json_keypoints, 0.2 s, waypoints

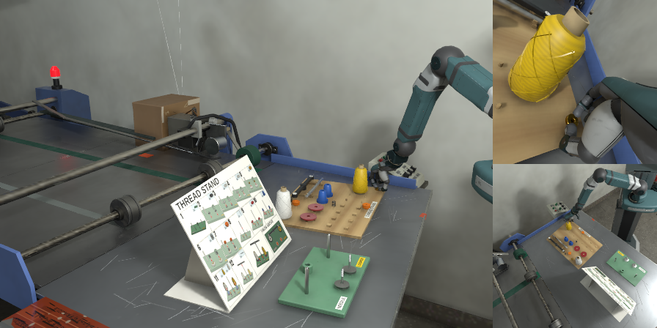R 183 -582 7, 0 0 -100, 18 -98 0, 6, tips 18 31 106, 18 61 108, 7 44 69. Base. Camera 1010 1162 757, -17 -93 -32, -98 18 -2
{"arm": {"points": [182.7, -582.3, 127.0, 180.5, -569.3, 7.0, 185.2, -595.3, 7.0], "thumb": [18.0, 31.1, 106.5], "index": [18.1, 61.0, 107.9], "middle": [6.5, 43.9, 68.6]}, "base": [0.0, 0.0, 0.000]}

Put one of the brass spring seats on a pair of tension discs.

{"arm": {"points": [182.8, -582.5, 128.4, 181.1, -572.6, 8.4, 184.7, -592.2, 8.4], "thumb": [17.7, 34.3, 104.4], "index": [19.0, 56.4, 105.3], "middle": [6.5, 43.9, 66.2]}}
